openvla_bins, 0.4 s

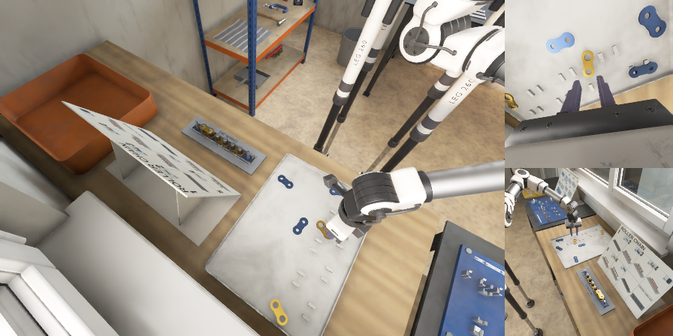R 216 160 614, -1 51 86, 75 -57 35, 30. Base. Camera 1473, 0 -51 -86

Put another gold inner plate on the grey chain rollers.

128 130 131 128 128 128 68 128 128 128
